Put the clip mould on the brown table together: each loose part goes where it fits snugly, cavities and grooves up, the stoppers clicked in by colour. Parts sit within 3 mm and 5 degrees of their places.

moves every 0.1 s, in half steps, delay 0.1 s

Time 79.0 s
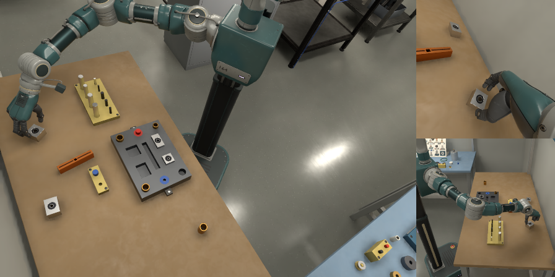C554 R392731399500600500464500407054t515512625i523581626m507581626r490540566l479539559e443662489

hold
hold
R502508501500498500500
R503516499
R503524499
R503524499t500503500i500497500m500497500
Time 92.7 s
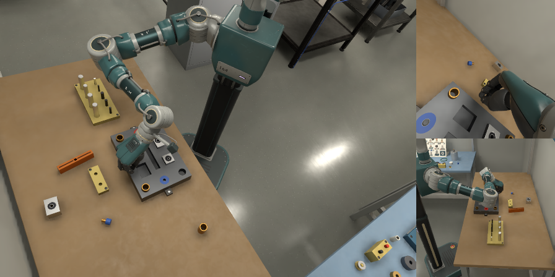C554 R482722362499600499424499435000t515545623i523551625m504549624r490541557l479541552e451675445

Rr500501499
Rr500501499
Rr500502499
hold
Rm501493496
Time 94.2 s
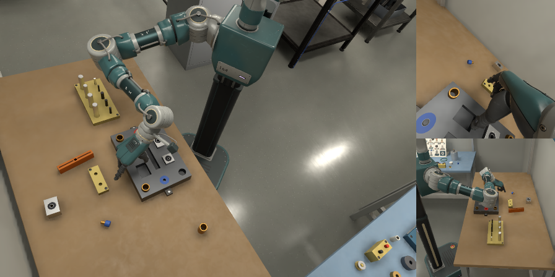C554 R482722362499600499424499435070t515489623i515605624m506543575r490541563l478540557e451675445

R500486494503498503500t500513501i500492501
R499478485506494507500t500516501i500489501r500500502
R496478466512488513500t500513500i500488500e510476463
R491484451519482518500t500513500
R488488442521478523500t500514500i500492499
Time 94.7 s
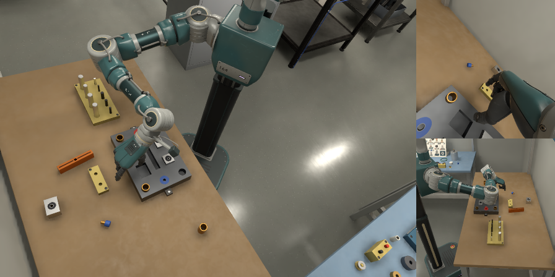C554 R481718357493600505429498430047t515505624i516591626m506544574r490540566l479539559e452672441

R490494443521478523500t500516500i500489500
R489496444520478525500i500486500
R489498444518478526500t500502500i500487500
R489500444515478527500t500501500i500490500
R489504444515480527500t500501500i500496500
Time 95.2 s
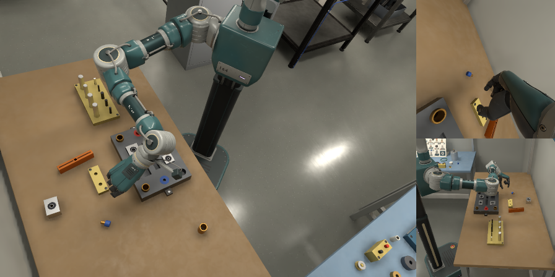C554 R476717342469593520444500417023t515521624i516575625m506544574r490540566l479539559e460668425

R489508444515480527500i500497500e543488450
R489514444515478529500t500503500i500497500e542492456
R489520449512478530500t501513497i501485497m500500498r500500498l500501498e544502459
R492530454510478530500t500503500i500498500m500499500r499500500l500500501e541508466
R493540461510478530500t500498500i499502500r500500501l500500501
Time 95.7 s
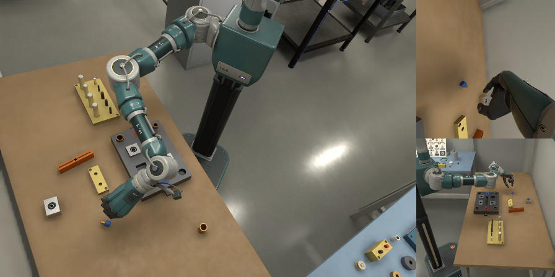C554 R472720328443578524461500408011t516528623i516564624m506544573r490540565l479539558e471666413

R497548469510478530500m500500501r500500501
R499556480508478529500i499504501
R500556489506480528500
R501546496503484520500
R504530500500490511500
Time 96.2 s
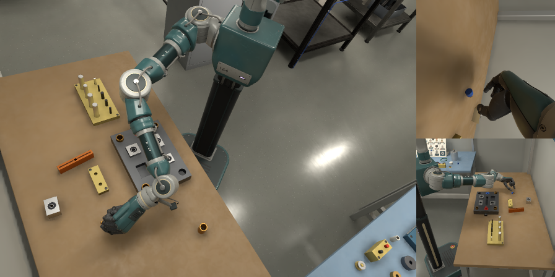C554 R469732321421559517479501402019t515523624i515571626m506544574r490540566l478539560e481672407

R504516501500496504500
hold
hold
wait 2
R503500503
R504506501499502502500
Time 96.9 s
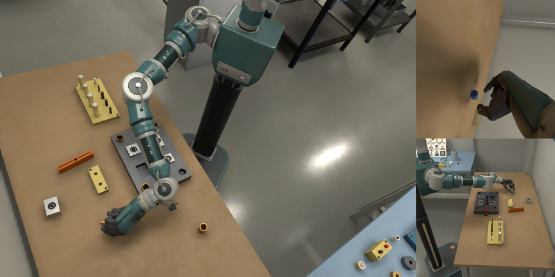C554 R470736320419556515482500402019t515523624i515571626m506544574r490540566l478539560e482674407

R504510501
R504512500499502502500
R502510501
R502510501
R502508501
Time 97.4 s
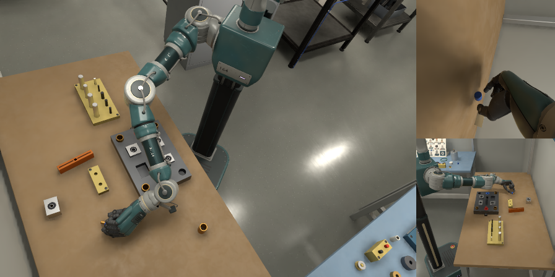C554 R470739320418555516480500402019t515523624i515571626m506544574r490540566l478539560e484677407

R504510501
R503510503
R501510503
R502510501
R504512501
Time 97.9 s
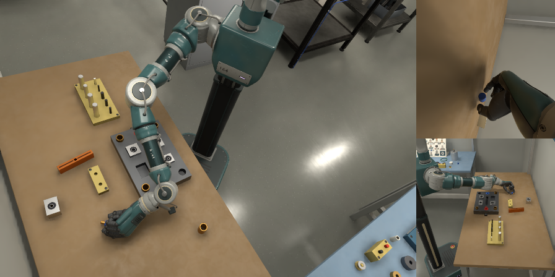C554 R470741320418555516480500402019t515523624i515571626m506544574r490540566l478539560e485678407

R504510501
R502498501
hold
Rt501500501
hold
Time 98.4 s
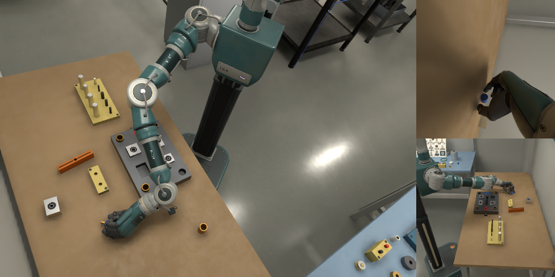C554 R470743320418555516480500402019t515523624i515571626m506544574r490540566l478539560e486679407

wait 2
Rt501500500
R503496503
R504494501t501504500i500496500
R502494501t500506500i500494500
Rt500506500i500494500
Rt499506500i500493500
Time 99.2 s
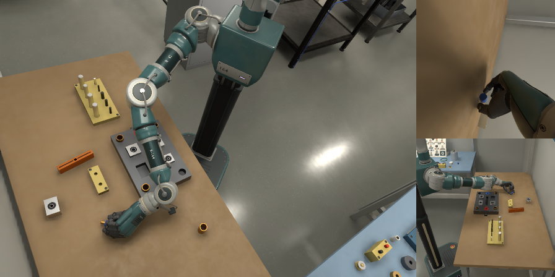C554 R470742320418555516480500402011t515528625i515566626m506544574r490540566l478539560e485679407

Rt500505500i501493500
Rt500505500i501493500
Rt501503499i501496499
Rt501506498i501494498m500500498r500500497l501500498
Rm500500497l501500497
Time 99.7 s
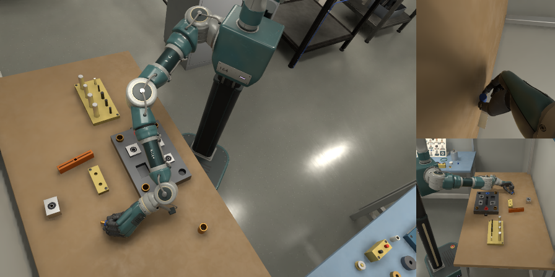C554 R470742320418555516480500402007t515530625i516562626m506544574r490540566l478539560e485679407

Rt501510498i501492498r500500497
Rt501509498m500500497r500500497l500500497
hold
Rt500508498i501491498m500500497r500501498l500501498
hold
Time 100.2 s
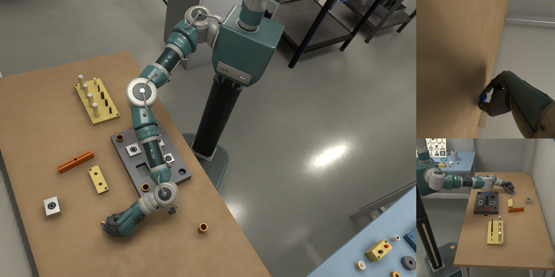C554 R470742320418555516480500402006t515532625i516562626m506544570r490540562l479539556e485679407

hold
hold
R504484501
R504472501499500497500
R501468503497500490500
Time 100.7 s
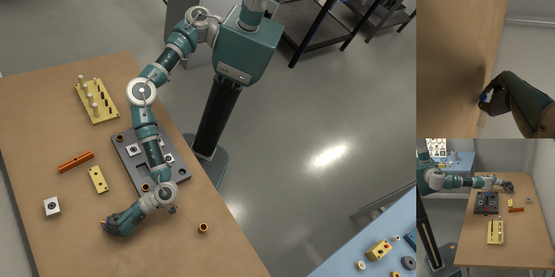C554 R470740320418555516481499402006t515531625i516562626m506544568r490541561l479540555e485678407

R499474504496500481500
R499478504494500472500
R499482504494500466500
R499484504493498463500
R499486502493498463500
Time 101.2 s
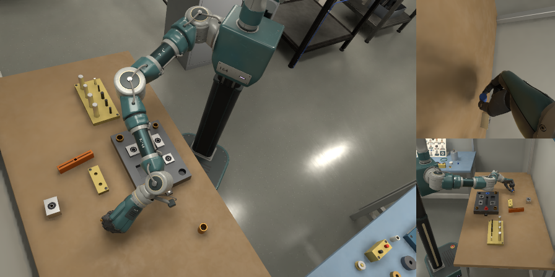C554 R470735321433573513481500402006t515531625i516562626m506544568r490541561l479540555e477674411

R500488504493498463500e467490526
R500488504495498464500
R500486506494500466500
R500488506494500466500
R500490506493498463500
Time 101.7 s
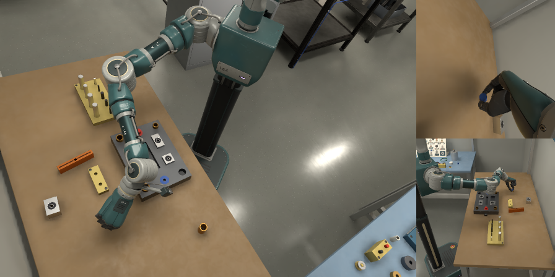C554 R470733321460591507482500402006t515531625i516562626m506544568r490541561l479540555e467672418

R500490506493498463500
R499490508495500464500
R501492509495498464500
R501496509492498465500t502508498m500500499r500501499l500500499
R501498509492500465500
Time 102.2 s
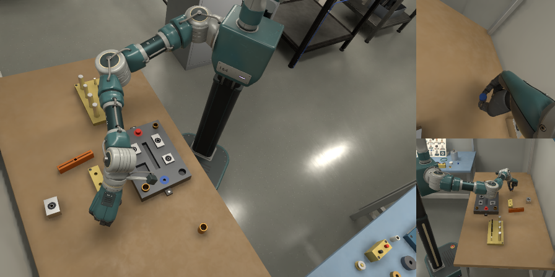C554 R471731323492600501484500401006t515531625i516562626m506544568r490541561l479540555e461673426

R501496509495500464500e488508521
R503498510495498464500
R501498509495498464500
R501502509495498464500
R501502509495498464500
